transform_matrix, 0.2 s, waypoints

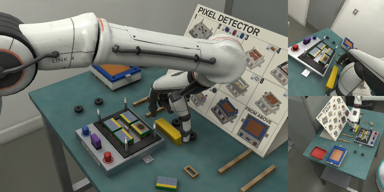R 600 -151 45, 0 0 -100, 24 97 0, 77, tips 21 -1 177, 22 134 178, 9 62 105, -14 57 93, -30 56 85. Base. Camera 68 -517 611, 61 52 -59, 64 -77 -2
matrix: -0.970 0.241 0.002 0.600 0.241 0.970 -0.001 -0.151 -0.002 0.000 -1.000 0.045; gripper: 0.077; thumb: 0.021 -0.001 0.177; index: 0.022 0.134 0.178; middle: 0.009 0.062 0.105; ring: -0.014 0.057 0.093; little: -0.030 0.056 0.085
base: 0.000 0.000 0.000

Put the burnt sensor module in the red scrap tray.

matrix: -0.970 0.241 0.002 0.601 0.241 0.970 -0.001 -0.151 -0.002 0.000 -1.000 0.071; thumb: 0.022 -0.001 0.177
base: 0.000 0.000 0.001
